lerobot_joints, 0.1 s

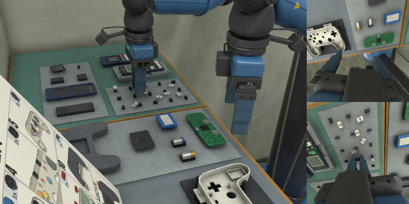R joints -4 8 93 0 -101 -152, 484 -191 34, 0 0 -100, 41 91 0, 14. L joints -14 13 100 0 -113 -31, 494 116 110, 0 0 -100, -71 -71 0, 94. Torso joints 777. Camera 959 420 448, -56 -65 -51, -76 65 1
{"right_j1.pos": -3.5, "right_j2.pos": 7.8, "right_j3.pos": 93.1, "right_j4.pos": -0.2, "right_j5.pos": -100.8, "right_j6.pos": -152.5, "right_grip.pos": 15, "left_j1.pos": -13.5, "left_j2.pos": 13.4, "left_j3.pos": 99.6, "left_j4.pos": 0.0, "left_j5.pos": -113.2, "left_j6.pos": -31.4, "left_grip.pos": 100, "t1.pos": 776.8}

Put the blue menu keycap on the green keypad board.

{"right_j1.pos": -3.4, "right_j2.pos": 7.6, "right_j3.pos": 94.5, "right_j4.pos": -0.2, "right_j5.pos": -102.0, "right_j6.pos": -144.0, "right_grip.pos": 12, "left_j1.pos": -13.5, "left_j2.pos": 13.4, "left_j3.pos": 99.6, "left_j4.pos": 0.0, "left_j5.pos": -113.2, "left_j6.pos": -31.4, "left_grip.pos": 100, "t1.pos": 776.8}
